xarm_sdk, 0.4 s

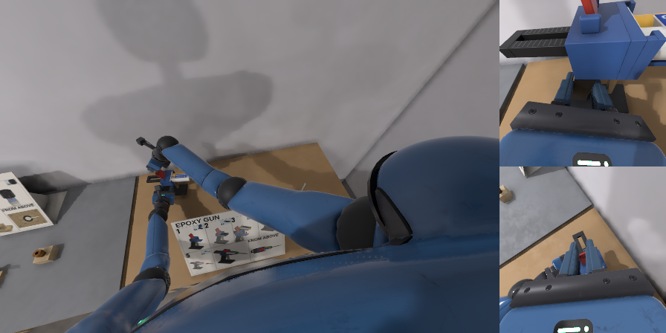R 687 198 238, 35 53 -77, 83 -55 0, 16. L 685 198 59, 90 -16 -41, -28 -92 -27, 34. Base. Camera 97 -28 903, 52 -22 -82, -39 -92 0
right.set_servo_cartesian([687.4, 197.8, 237.8, -179.9, -39.7, 56.5])
right.set_gripper_position(149)
left.set_servo_cartesian([684.8, 198.1, 59.4, -146.5, -60.9, -47.2])
left.set_gripper_position(310)
base.move(0.0, 0.0, 0.0)

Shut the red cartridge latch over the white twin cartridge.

right.set_servo_cartesian([694.3, 216.8, 227.1, -180.2, -38.2, 49.6])
right.set_gripper_position(67)
left.set_servo_cartesian([684.6, 198.1, 60.0, -146.5, -60.9, -47.3])
left.set_gripper_position(10)
